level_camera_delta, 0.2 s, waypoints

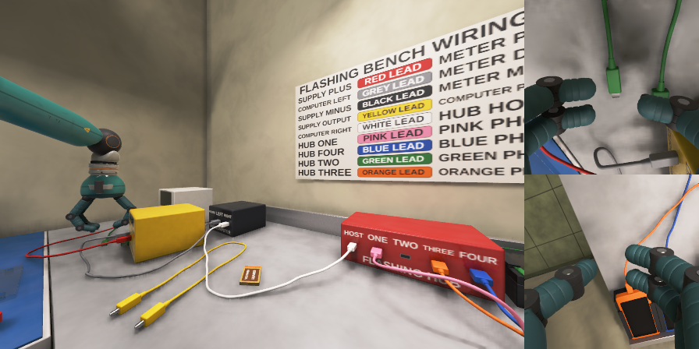R 488 -29 -80, 0 100 0, -58 0 82, 23, tips 0 -20 146, 12 19 147, -12 19 147. L -422 148 467, 0 100 0, 90 0 44, 30, tips 0 28 129, 12 -19 131, -12 -20 131. Base. Head 36 0. Camera 188, 0 0 100, 100 0 0

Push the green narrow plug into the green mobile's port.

R500500500500500500501t500500500i500500500m500500500 L500503500500500500493t500494501i500502500m500502500 B500500500 E500500
